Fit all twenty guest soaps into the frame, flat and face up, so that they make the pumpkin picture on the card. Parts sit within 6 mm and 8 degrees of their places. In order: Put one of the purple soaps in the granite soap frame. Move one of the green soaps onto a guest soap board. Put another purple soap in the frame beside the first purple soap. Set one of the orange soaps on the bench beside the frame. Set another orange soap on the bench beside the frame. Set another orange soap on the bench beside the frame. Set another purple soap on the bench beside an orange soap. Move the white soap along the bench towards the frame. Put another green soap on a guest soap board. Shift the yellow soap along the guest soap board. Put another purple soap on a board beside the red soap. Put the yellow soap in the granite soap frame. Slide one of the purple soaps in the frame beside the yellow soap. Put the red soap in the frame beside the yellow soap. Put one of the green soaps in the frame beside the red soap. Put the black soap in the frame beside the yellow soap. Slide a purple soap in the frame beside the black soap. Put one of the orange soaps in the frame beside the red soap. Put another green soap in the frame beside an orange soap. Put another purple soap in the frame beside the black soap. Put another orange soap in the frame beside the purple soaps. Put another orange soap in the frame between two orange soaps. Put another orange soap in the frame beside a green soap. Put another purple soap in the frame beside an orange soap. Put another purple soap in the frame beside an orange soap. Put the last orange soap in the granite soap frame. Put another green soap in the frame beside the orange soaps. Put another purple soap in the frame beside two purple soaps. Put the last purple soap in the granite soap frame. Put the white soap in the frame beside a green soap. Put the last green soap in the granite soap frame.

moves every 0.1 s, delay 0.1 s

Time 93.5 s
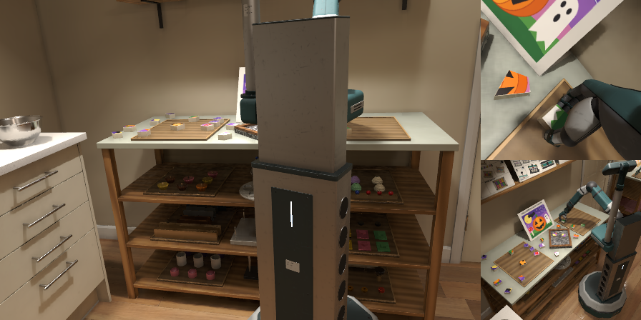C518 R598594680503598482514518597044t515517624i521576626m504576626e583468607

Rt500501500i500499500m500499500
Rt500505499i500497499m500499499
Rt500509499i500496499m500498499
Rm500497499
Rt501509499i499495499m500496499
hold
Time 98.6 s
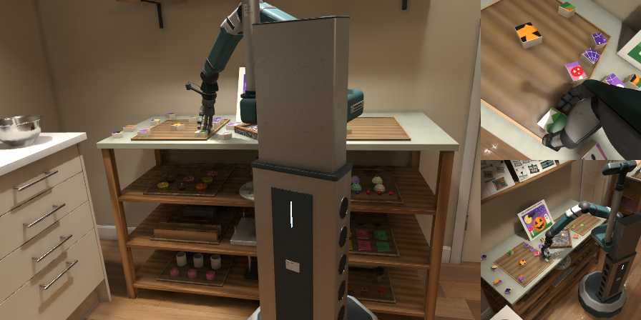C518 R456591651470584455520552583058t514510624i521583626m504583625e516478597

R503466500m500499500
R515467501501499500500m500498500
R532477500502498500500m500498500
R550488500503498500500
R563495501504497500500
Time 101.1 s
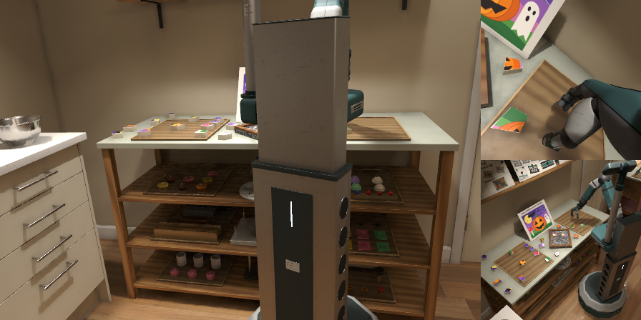C518 R605575649494599486538515591059t515510624i521583626m504584625e583446584

hold
R502500500500500500500
R501500500
B499500498
B497500492
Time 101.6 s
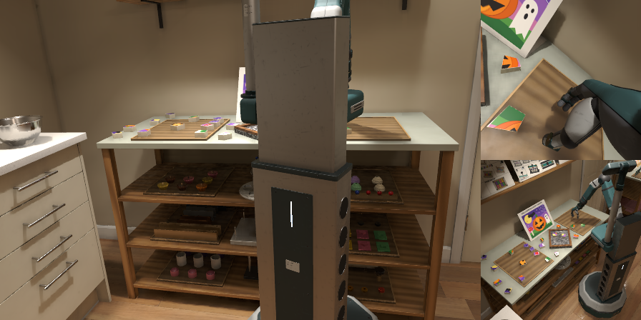C518 R607576649494599486538515591059t515510624i521583626m504584625e584446584

B494500483
B491500475
R501499500 B488500469
B485501462
R500500499 B483501455
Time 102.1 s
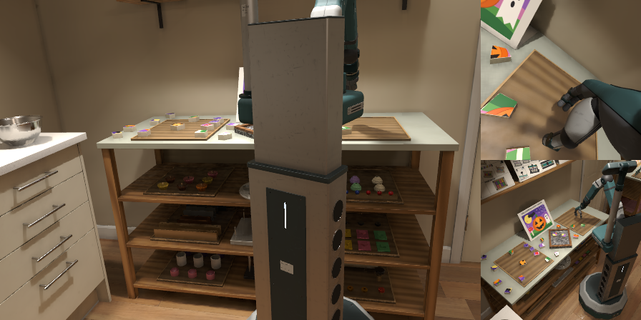C518 R614575641493599486545515588059t515510624i521583626m504584625e586446578

R500500499 B481501449
B478501443
B476501438
R500500499 B474502432
R501500499 B473502428
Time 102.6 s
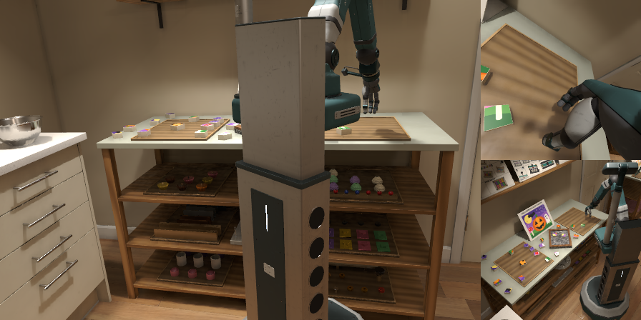C518 R628575620491599488561515578059t515510624i521583626m504584625e588446563

B471502425
B470502423
B470502420
B469503418
B469503417
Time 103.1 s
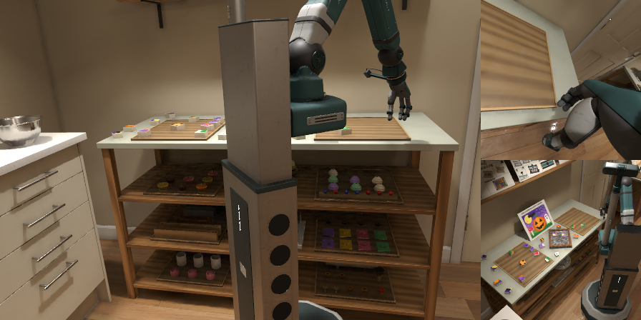C518 R642575580487599491583515554059t515510624i521583626m504584625e586446541

B469503419
B469503420
B469503421
B470502424
B471502425
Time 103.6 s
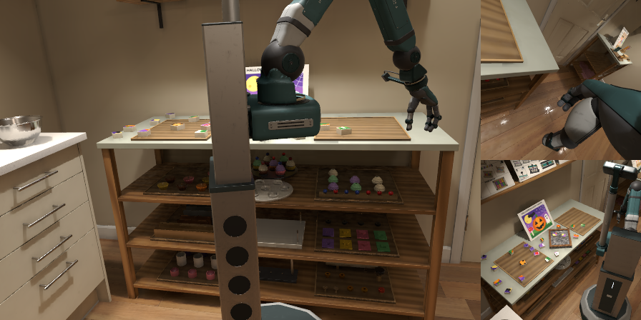C518 R642575539485599496595515526059t515510624i521583626m504584625e577446519

B473502427
B474502431
B476502438
B478502443
R500500500 B480502449
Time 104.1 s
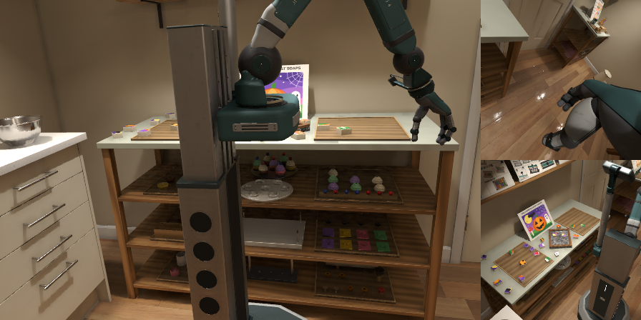C518 R632575506485599500599515500059t515510624i521583626m504584625e564446503

B483501454
R500500500 B485501461
B488501467
R500500500 B491501474
B494501481
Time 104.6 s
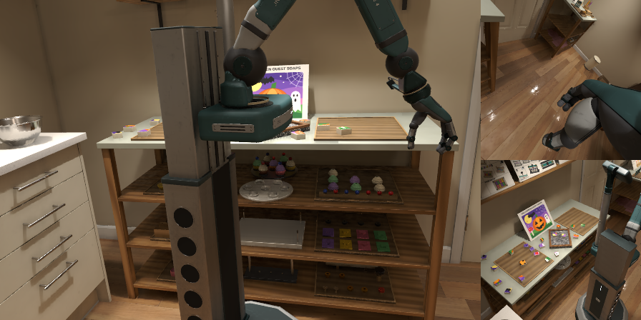C518 R624575489485599502598515486059t515510624i521583626m504584625e554446495

R501500500 B496501489
R500500501 B497501497
B494501505
R500500500 B488501515
B480500528
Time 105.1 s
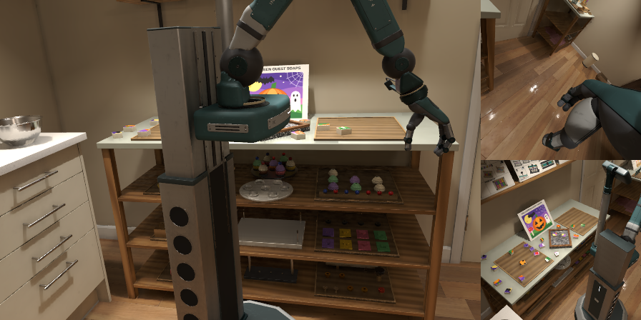C518 R620576487485599503597516484059t515510624i521583626m504584625e551446495

R499499501 B472500540
B465499550
B458498559
R499499501 B453497566
B447496572
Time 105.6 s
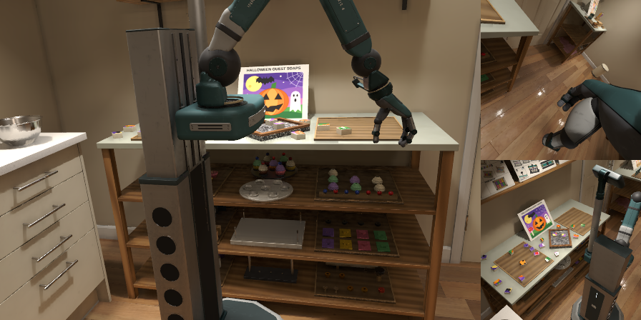C518 R605576514484599500599516499059t515510624i521583626m504584625e537446508

B443496577
B440495580
B437494583
B435494584
B435494582
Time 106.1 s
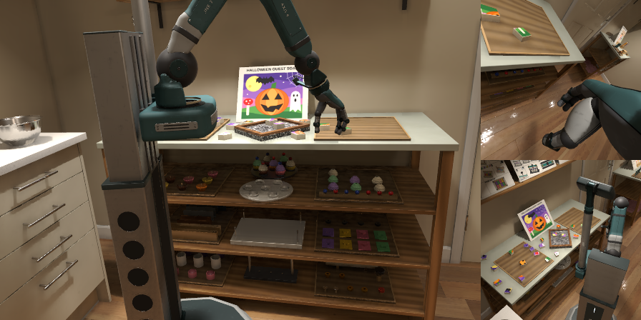C518 R567576555485599496595516527059t515510624i521583626m504584625e505446530

B436494581
B437494578
B439494575
B442495569
B446495563
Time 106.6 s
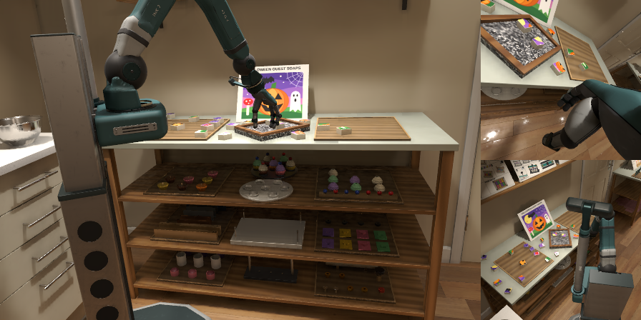C518 R516575585487599491582515555059t515510624i521583626m504584625e464446543

B451496558
B457497551
B463497543
B470497536
R501500500 B477498526
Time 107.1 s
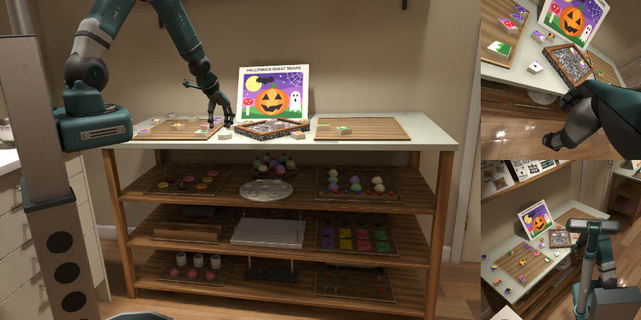C518 R477575596489599489569515571059t515510624i521583626m504584625e433446543

B484498515
R502501499 B492498507
B500499504
B505499510
B509499522
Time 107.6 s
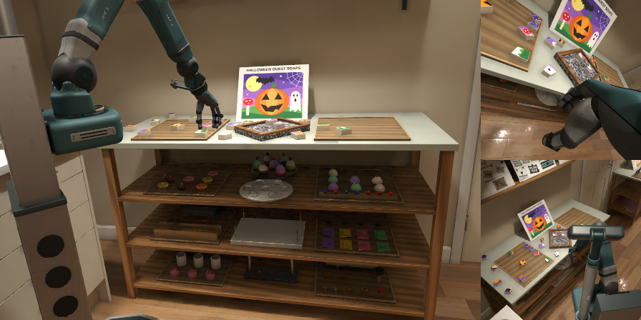C518 R468575595490599489567515573059t515510624i521583626m504584625e425446542

R499500501 B513499533
B517499543
R500500501 B521500551
B524500560
B527501568
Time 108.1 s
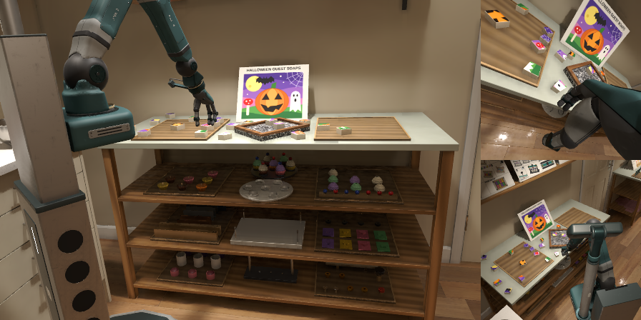C518 R464575609491599488559515580059t515510624i521583626m504584625e426446551

B530501576
B533502582
R500501501 B536503587
B537503590
R499500500 B538504590
